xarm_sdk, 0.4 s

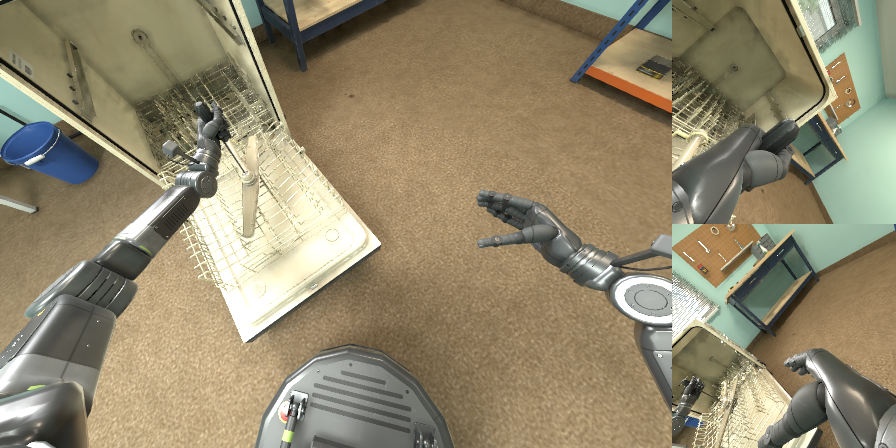R 561 -191 375, 10 97 -24, 98 -14 -15, 96, tips 15 -12 123, 21 106 124, 4 106 125, -13 107 122, -28 104 102. L 790 439 400, 80 -60 6, -59 -80 -8, 0, tips 37 -77 93, 21 -40 68, 5 -38 65, -10 -35 54, -28 -32 56. Camera 328 18 800, 39 17 -91, 18 -98 -11
right.set_servo_cartesian([561.2, -190.8, 375.1, -147.7, -73.8, 50.4])
right.set_gripper_position(850)
right.move_thumb(15.0, -12.0, 123.1)
right.move_index(21.1, 105.7, 124.2)
right.move_middle(4.0, 106.2, 125.3)
right.move_ring(-12.5, 106.7, 121.6)
right.move_little(-28.1, 104.4, 102.2)
left.set_servo_cartesian([789.7, 439.0, 399.9, -53.0, -83.9, -163.7])
left.set_gripper_position(0)
left.move_thumb(36.7, -76.5, 92.9)
left.move_index(20.7, -40.3, 67.6)
left.move_middle(4.8, -38.0, 65.4)
left.move_ring(-10.0, -35.5, 53.8)
left.move_little(-28.0, -32.5, 56.1)

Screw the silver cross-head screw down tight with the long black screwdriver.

right.set_servo_cartesian([561.3, -190.9, 374.6, -147.4, -73.8, 50.2])
right.move_thumb(14.9, -11.9, 123.1)
right.move_index(21.1, 105.6, 124.3)
right.move_middle(3.9, 106.2, 125.3)
right.move_ring(-12.6, 106.7, 121.6)
right.move_little(-28.2, 104.3, 102.2)
left.set_servo_cartesian([766.5, 419.0, 395.3, -54.2, -84.0, -187.0])
left.move_thumb(33.0, -82.6, 87.2)
left.move_index(23.0, -40.2, 59.4)
left.move_middle(5.2, -40.7, 61.5)
left.move_ring(-10.4, -37.9, 52.7)
left.move_little(-28.0, -32.5, 55.8)
